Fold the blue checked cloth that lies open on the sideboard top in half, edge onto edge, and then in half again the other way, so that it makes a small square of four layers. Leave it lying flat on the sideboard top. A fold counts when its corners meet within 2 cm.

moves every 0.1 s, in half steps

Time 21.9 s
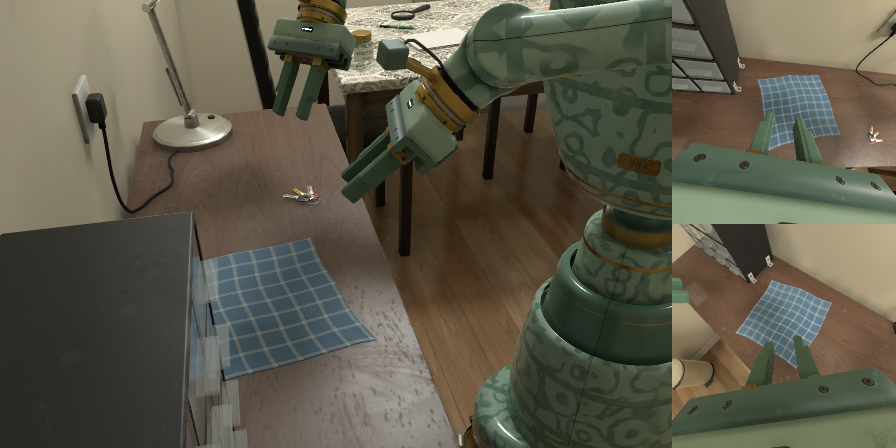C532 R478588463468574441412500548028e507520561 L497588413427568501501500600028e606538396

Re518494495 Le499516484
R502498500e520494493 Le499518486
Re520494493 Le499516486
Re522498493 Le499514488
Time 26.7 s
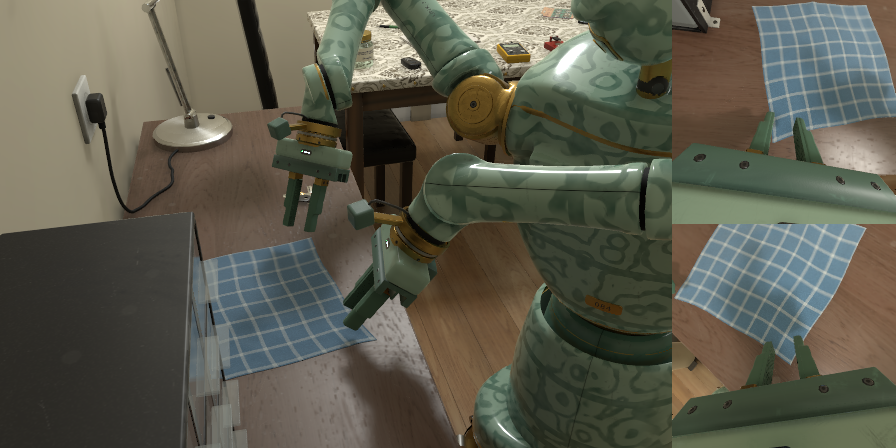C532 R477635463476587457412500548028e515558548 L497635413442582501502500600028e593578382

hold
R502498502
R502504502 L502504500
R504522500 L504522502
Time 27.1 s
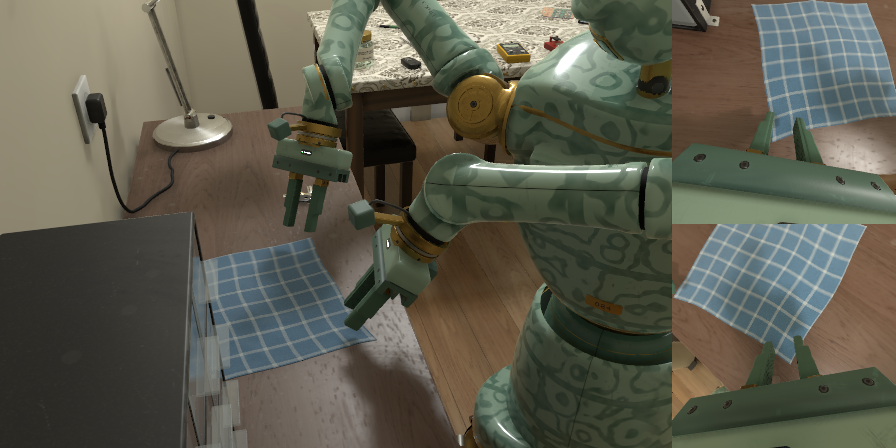C532 R478635463476587457412500548028e515558548 L497635413442582501501500600028e593578382

R506538500498500502500 L506538504500498498500
R504538500 L504540504
R504526502 L504530502500500500500
R502518502 L502520500
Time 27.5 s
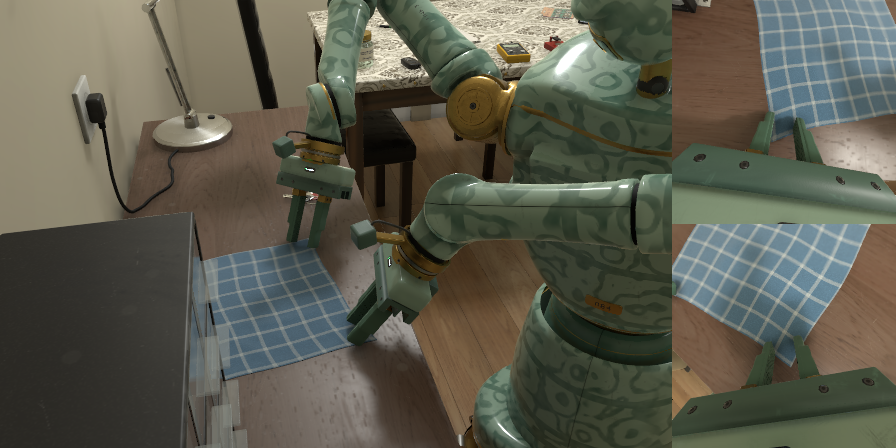C532 R478642463475586456412500548028e512559547 L497642414443582500501500600028e592581381

R502514500 L502518500
R500514500 L502514500
R500512500 L502512500
R500510500 L500510500
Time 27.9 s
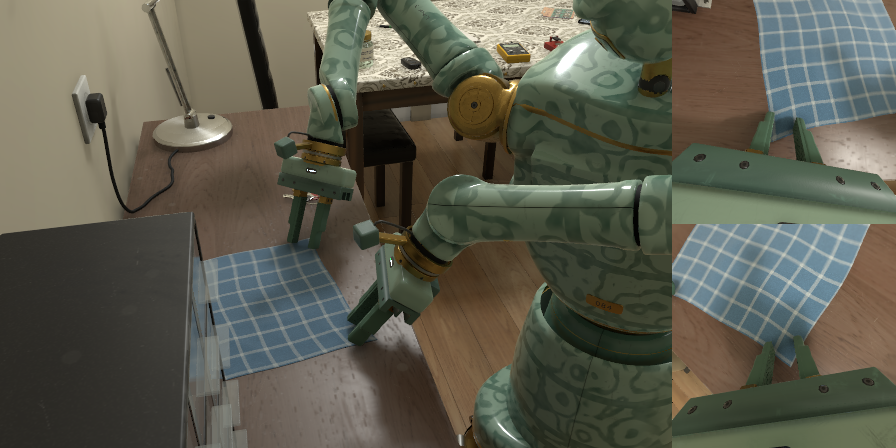C532 R479643463475586455412499548028e511559547 L498642414442581501501500600028e592582381

R500506500 L500508500
R500506500502500498500
R500504500502500498492 L500506500500500498492
hold
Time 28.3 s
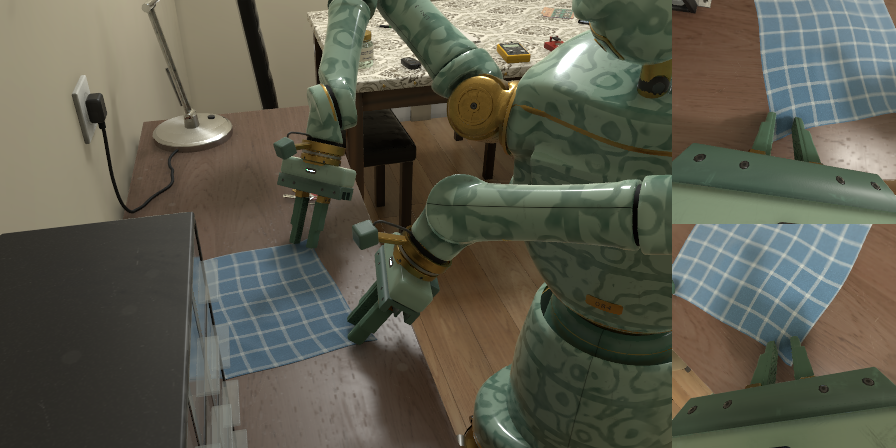C532 R479643463476586456412500548020e511559546 L498642414442581501501500600021e592582381

R500504498502500500493 L500504502500500498490
hold
R500504498500500500495 L500506500500500498494
L500506502
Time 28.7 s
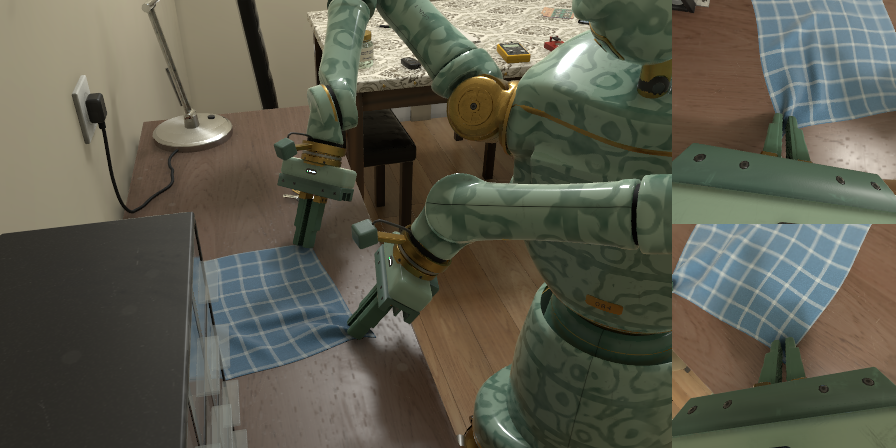C532 R479643462475586456412500548007e511559546 L498642414442582501501500600007e592582381

R500504498500500500495 L498506502500500498495
L498504502
hold
R500506500 L498506500
hold
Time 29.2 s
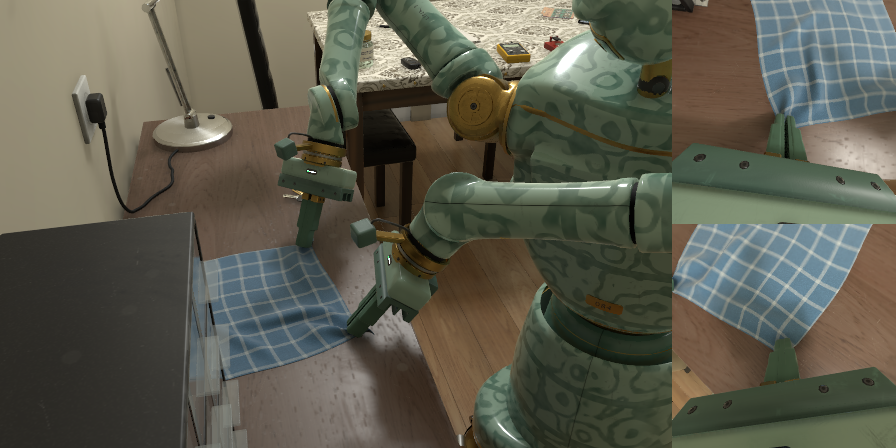C532 R479643462475586455412499548000e511559546 L497642414443582501501500600002e592582382

R500504500
R500504500502500498500 L500506500
hold
R500506500
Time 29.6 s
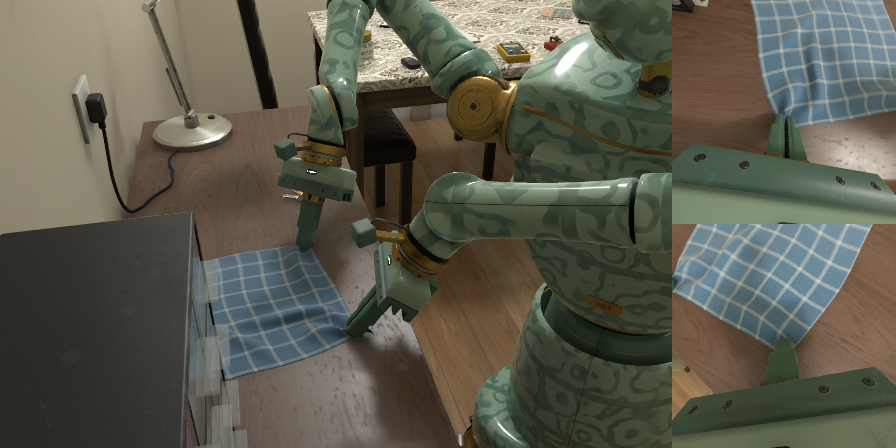C532 R479643462475586456412499548000e511559546 L497642414443582501501500600002e592582382

hold
R500504500
hold
hold
hold
L500504500
R500506500
L500506500
R500504500
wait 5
R500506500
hold
R500504500
hold
hold
hold
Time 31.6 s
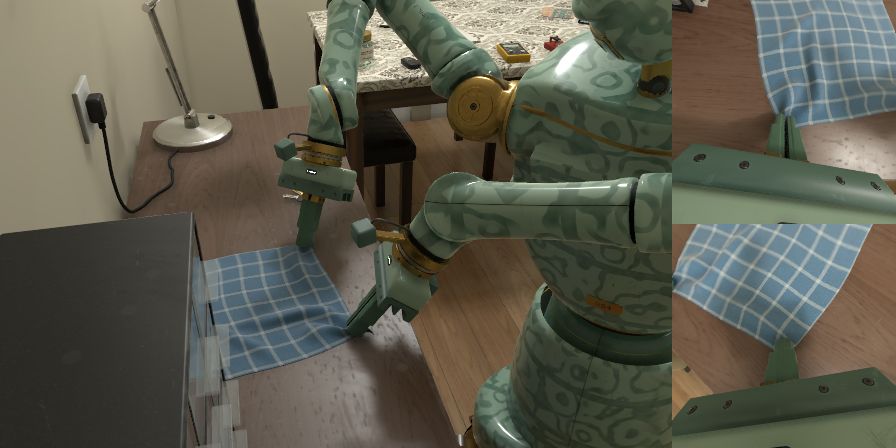C532 R479643462475586456412499548000e511559546 L497642414443582501501500600002e592582382

hold
hold
R500506500
hold
R500504500
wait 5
R500506500
L500504500
R500504500
L500506500
hold
hold
hold
hold
R500506500
hold
R500504500
hold
hold
hold
hold
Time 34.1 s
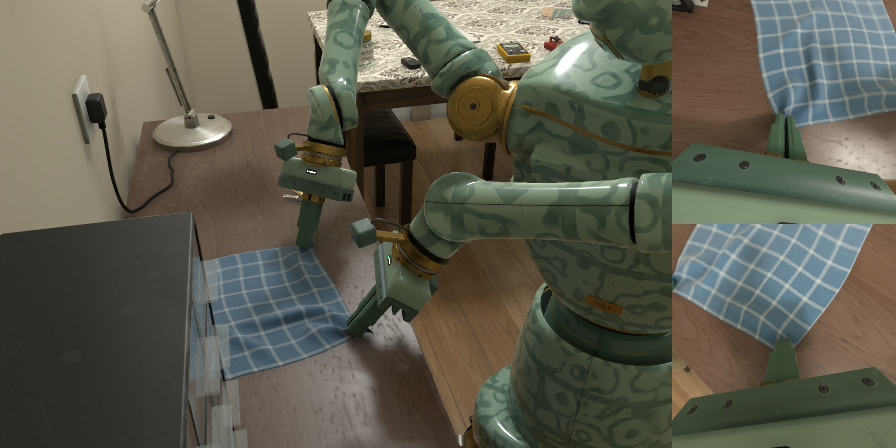C532 R479643462475586456412499548000e511559546 L497642414443582501501500600002e592582382

R500486500500500500509
R500468500500500500534
R500456498500500500500
R500458500
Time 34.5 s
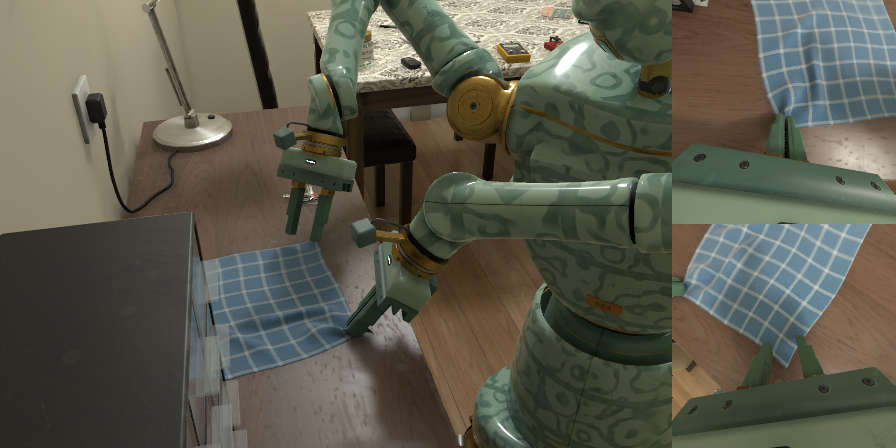C532 R479637462475586456412499548034e514557546 L497642414443582501501500600002e592582382

R500474500
hold
hold
R500500500
R502502500
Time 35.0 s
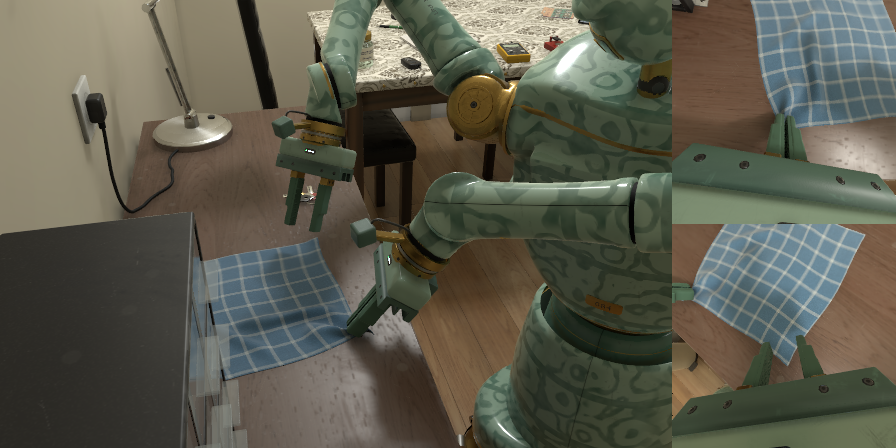C532 R479634462475586456412499548034e516556547 L497642414443582501501500600002e592581382

R506522494
R509544489500500498500
R507544491
R504530498
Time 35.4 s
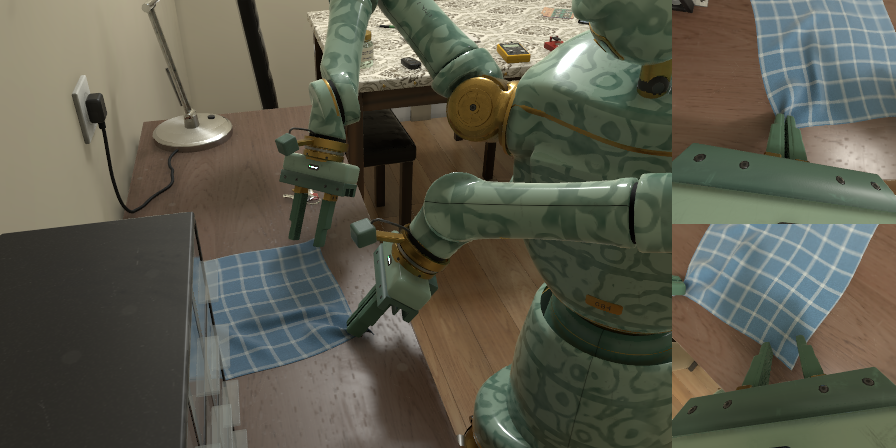C532 R480641460476587456412500548034e511557544 L497642414443582501501500600002e592581382

R502520502
R500516502
R500514502
R500512500502500498492
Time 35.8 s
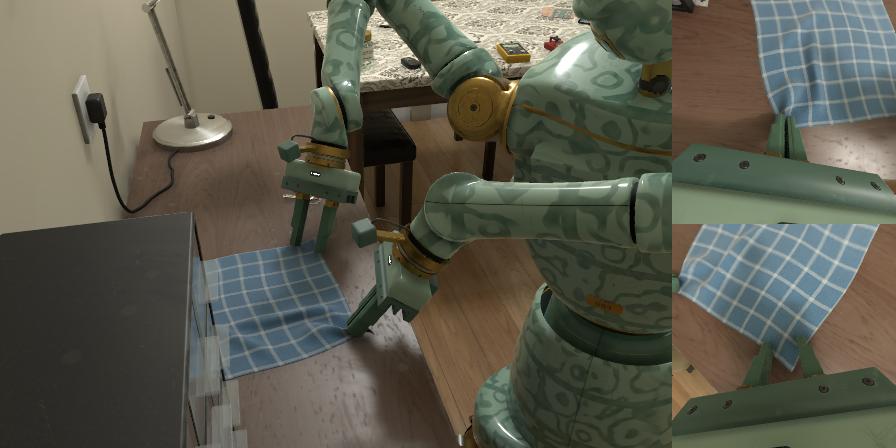C532 R480643460476586455412500548034e510558544 L498642414442582501501500600002e592582382

R500508500
hold
R498506500
R500506500502500500493
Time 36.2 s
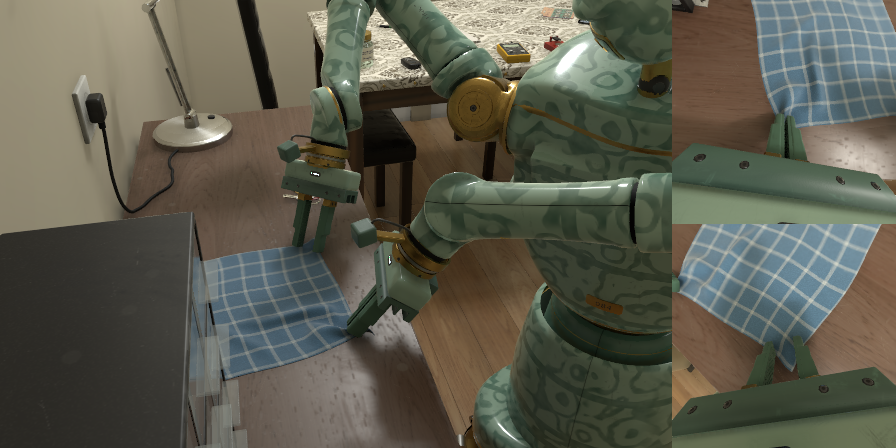C532 R481643460476586456412500548027e510557544 L498642414442582501501500600002e592582382

hold
R500506500502500500493
R500504498
R500506498500500498495
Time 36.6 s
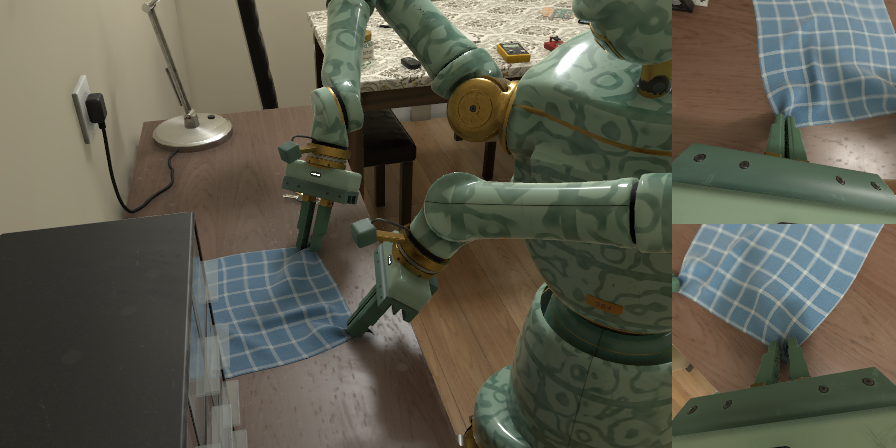C532 R481643460476587456412500548013e510557543 L498642414443582501501500600002e592582382

hold
hold
R500504500
R500506498
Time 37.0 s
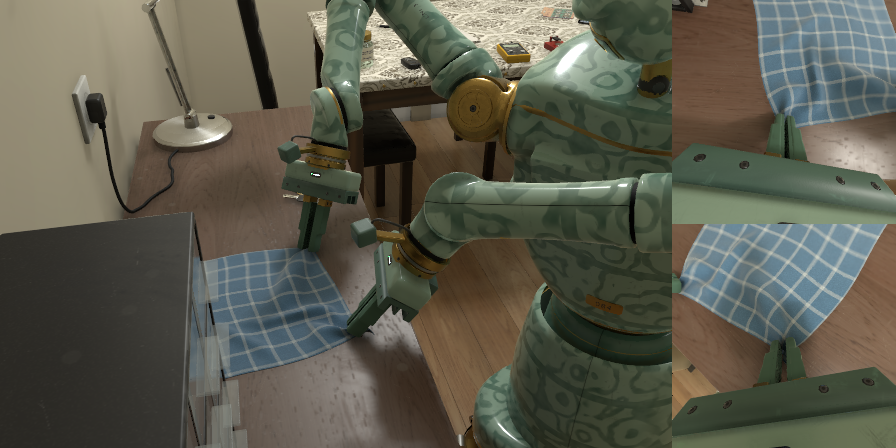C532 R481643460476586456412501548009e510557543 L497642414443582501501500600002e592582382

hold
hold
hold
hold
hold
hold
hold
R500504500
hold
R498506500
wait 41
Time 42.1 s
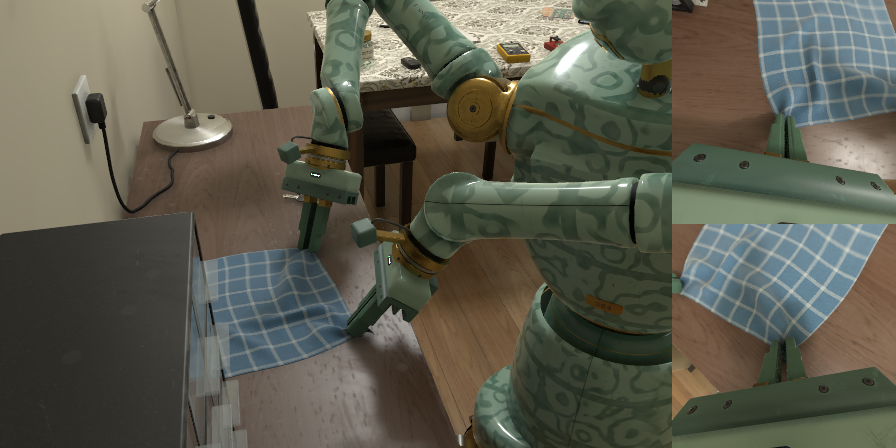C532 R481643459476586456412501548008e509557543 L498642414443582501501500600002e592582382

R494466498 L494468498
R490428497e537480514 L490428497500498500500
R494404498498500502500e546488527 L494402498500498504500
R502402504494500504500e541508541 L502404502501498508500
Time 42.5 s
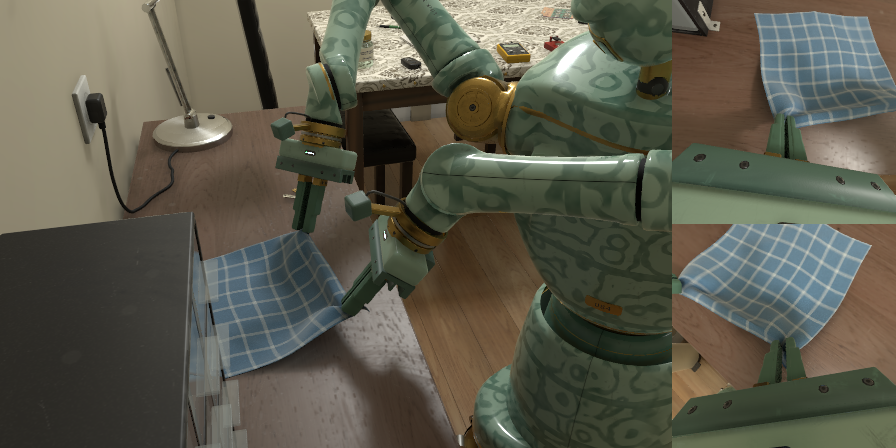C532 R479631459476586455412500548008e516555546 L496630414442581500500500600002e593576383

R506404506488500507500e538526554 L508406505499498512500
R515406509485500509500e534542558 L513408511499498516500
R519406513483500509495e532550554 L519408513499498520500
R521408513483500509500e527552546 L521408515501498522500
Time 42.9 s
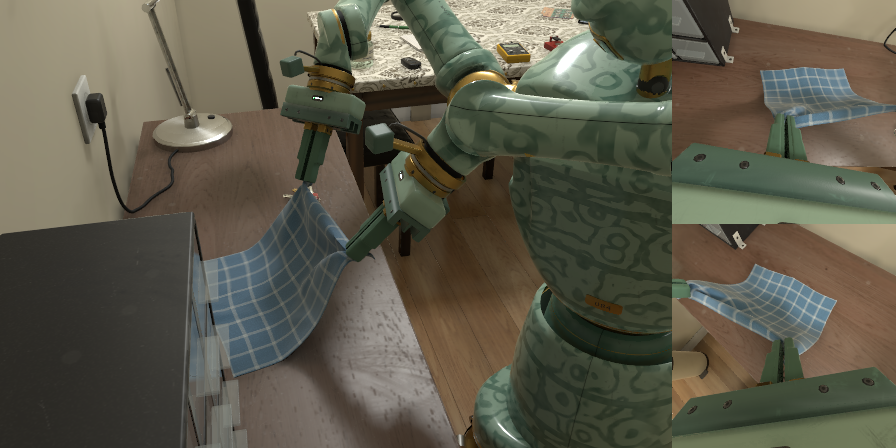C532 R482610461471579447413500548002e524563557 L499610416433574499499500600002e599566383

R521408513483500511500e519552539 L521408513501496522500
R521406513481500511500e516544531 L521408515499496522500
R521406513481500511500e508538524 L523408517499498522500
R521412513483500509500e507528518 L521414515499498520500
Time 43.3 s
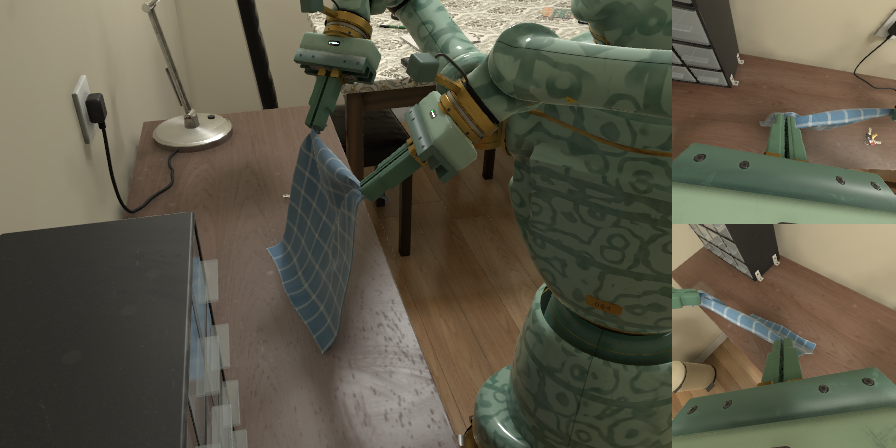C532 R487590464465569437413500548002e528572564 L504590419422562497496500600002e608557382

R513446507488500507500 L513448509499498512500
R504482502496500502500 L504482504
hold
hold
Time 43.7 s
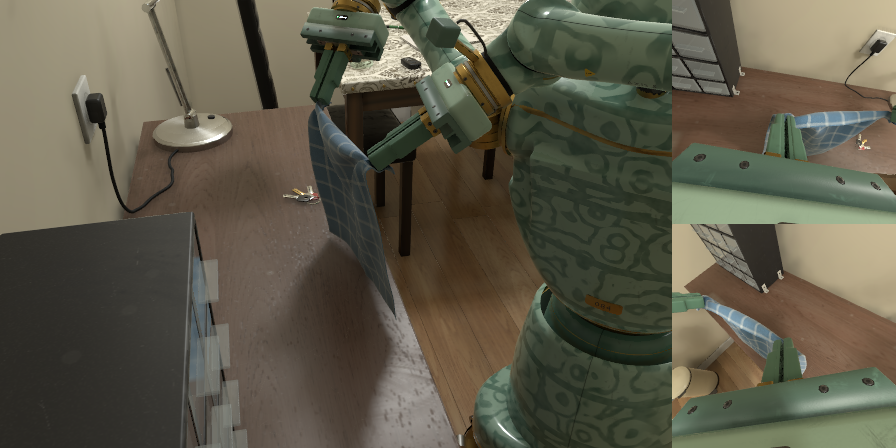C532 R488584465463565433413500548002e528574566 L505583420419558496495500600002e610554383

hold
hold
hold
hold
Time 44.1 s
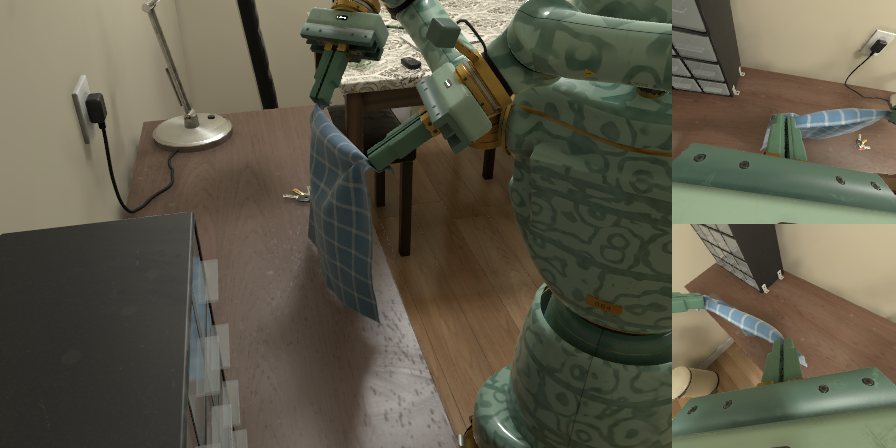C532 R488584465463565433413500548002e528574566 L505583420418558496496500600002e610554383

hold
hold
hold
hold
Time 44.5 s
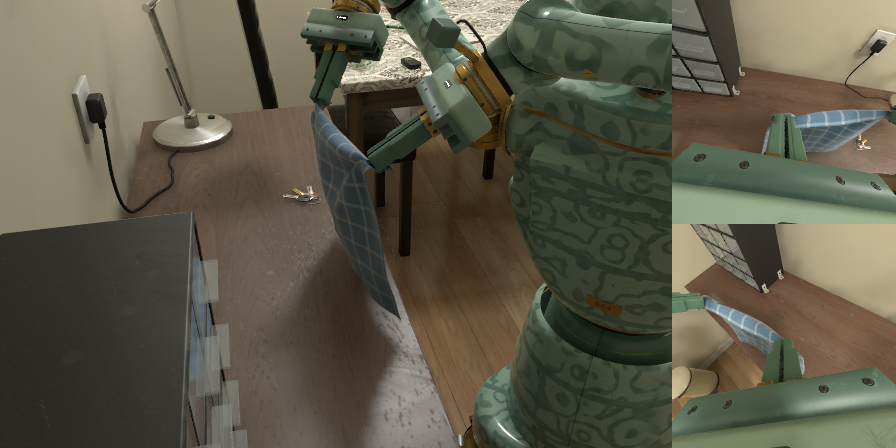C532 R488584465463565433413500548002e528574566 L505583420419558496496500600002e610554383

hold
hold
hold
hold
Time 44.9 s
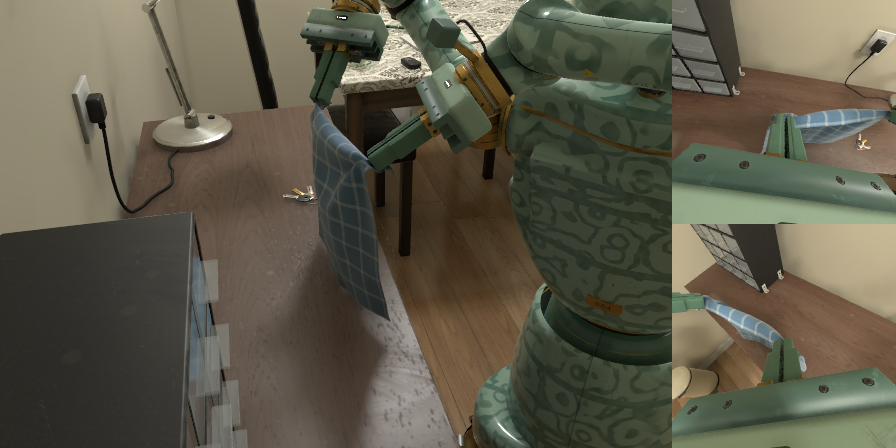C532 R488584465463565433413500549002e528574566 L505583420419558496496500600002e610554383

hold
hold
hold
hold
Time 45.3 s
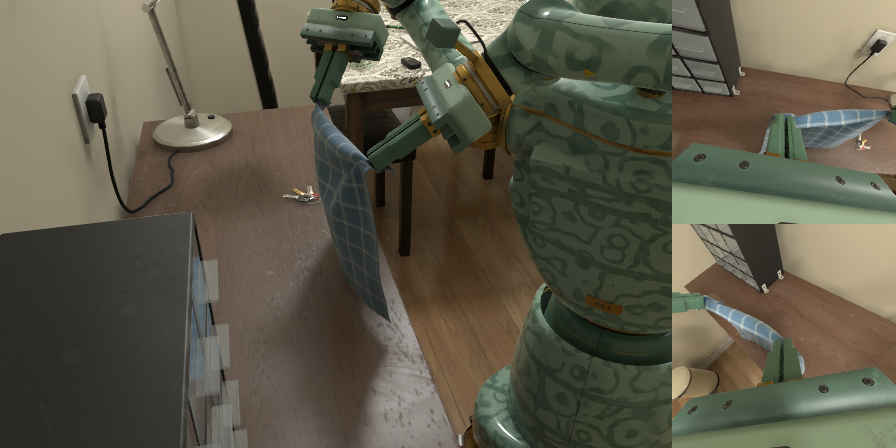C532 R488584465463565433413500549002e528574566 L505583420419558496496500600002e610554383

hold
hold
hold
hold
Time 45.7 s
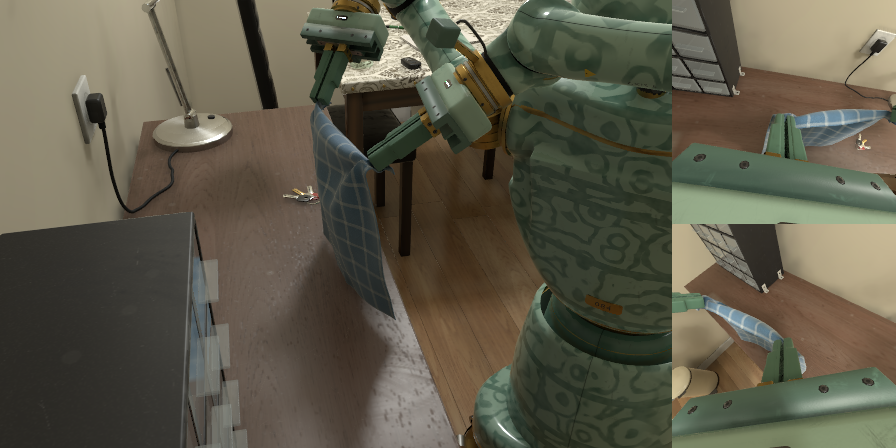C532 R488584465463565433413500549002e528574566 L505583420419558496496500600002e610554383

hold
hold
hold
hold
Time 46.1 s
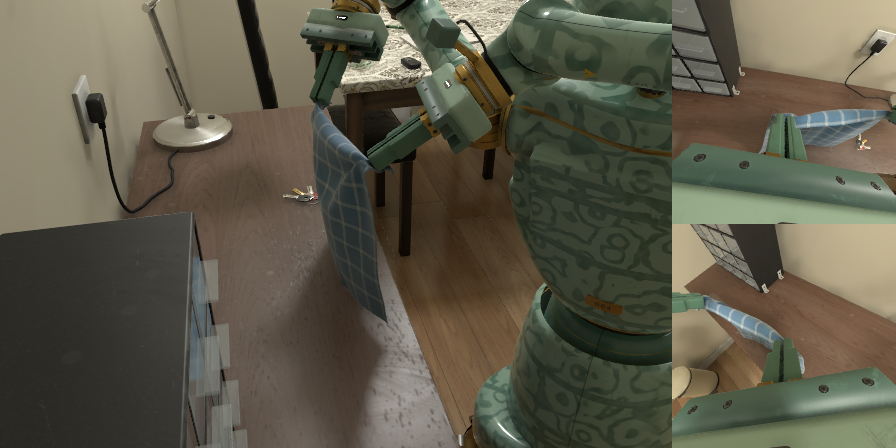C532 R488584465463565433413500549002e528574566 L505583420419558496496500600002e610554383

hold
hold
hold
hold
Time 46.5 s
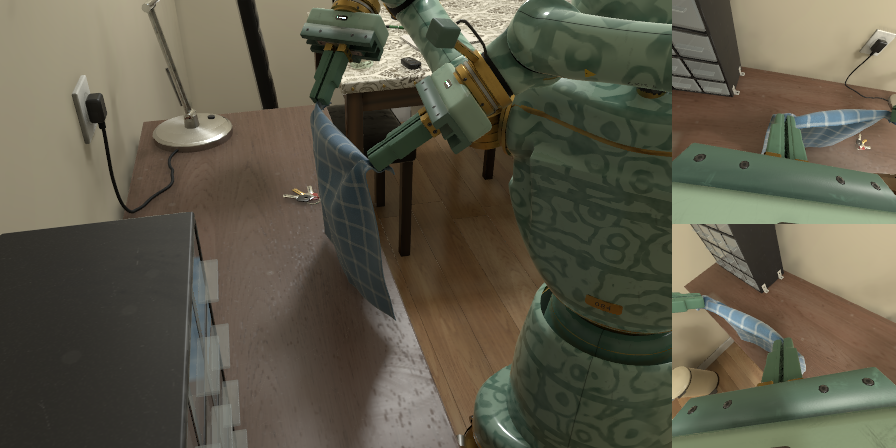C532 R488584465463565433413500549002e528574566 L505583420419558496496500600002e610554383

hold
hold
hold
hold
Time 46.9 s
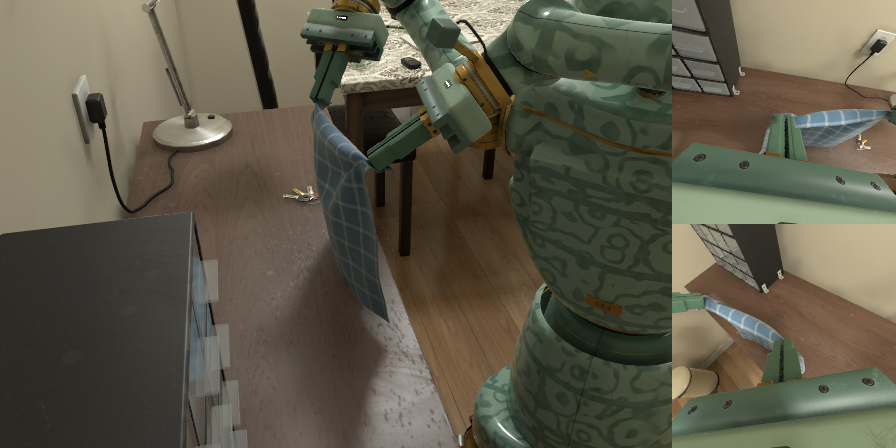C532 R488584465463565433413500549002e528574566 L505583420419558496496500600002e610554383

hold
hold
hold
hold
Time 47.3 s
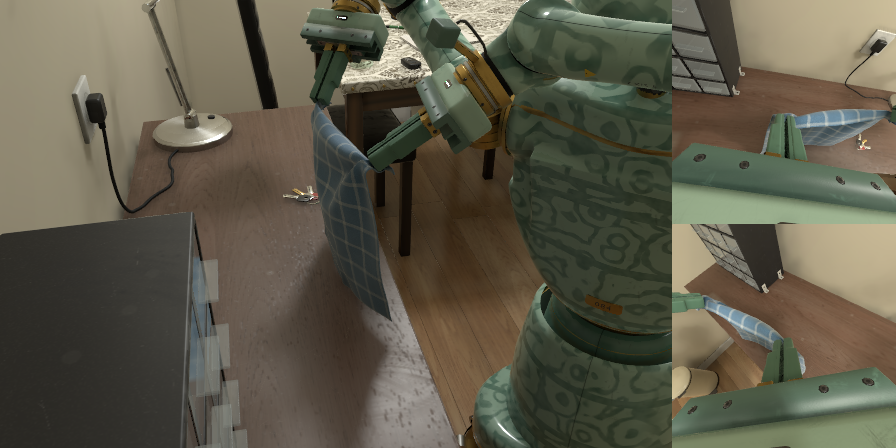C532 R488584465463565433413500549002e528574566 L505583420419558496496500600002e610554383

hold
hold
hold
hold
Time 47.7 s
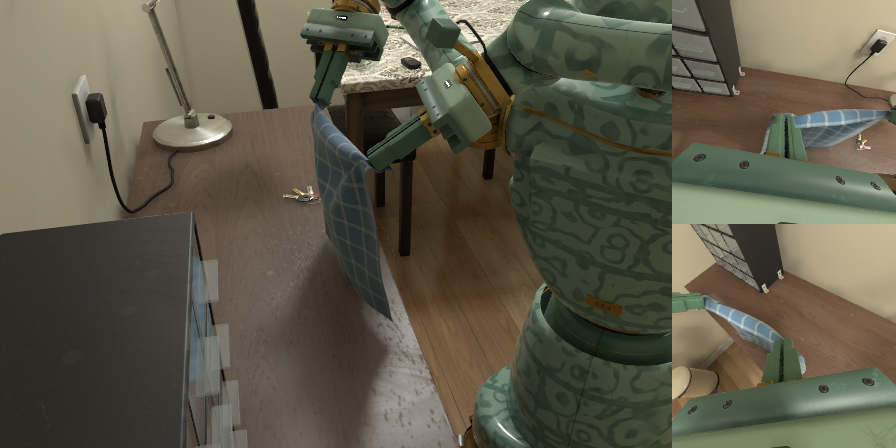C532 R488584465463565433413500549002e528574566 L505583420419558496496500600002e610554383

hold
hold
hold
R475516490 L475518490
R447536479498500500500 L449536479500500502500
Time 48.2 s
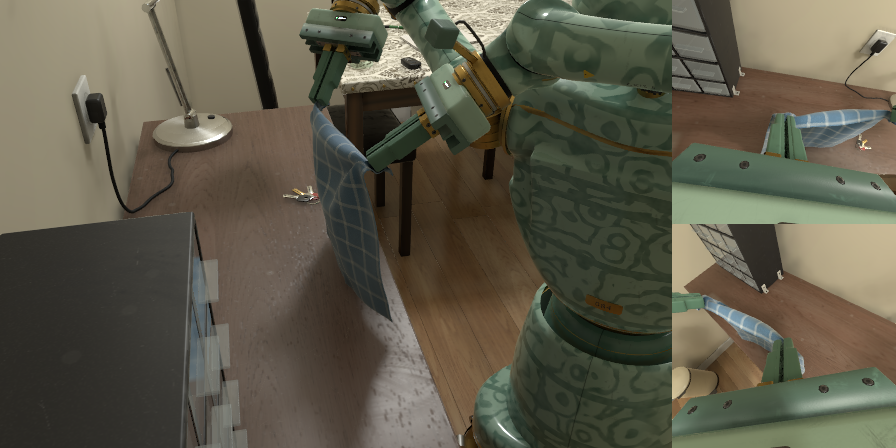C532 R488584464463565433413500549002e527574565 L505584420418558496496500600002e609555383

R432550474 L432550474
R434550474 L434552474
R440554478500500502500 L442554478
R443560480 L446560477
